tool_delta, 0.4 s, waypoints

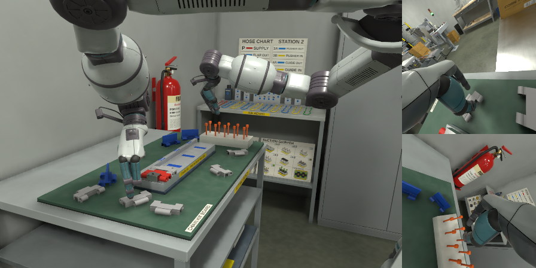R 69 256 1411, 38 92 13, -34 1 94, 9, tips 22 37 153, 23 78 155, 9 54 93. L -186 361 792, 0 100 0, -24 0 97, 20, tips 21 -30 153, 22 -86 155, 9 -54 93. Base. Camera 424, 0 25 97, 100 -2 0

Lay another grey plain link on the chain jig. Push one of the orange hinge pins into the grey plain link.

R545523521500497503501t500500500i500500500m500500500 L500500500500500500501t500500500i499500500m500500500 B500500500
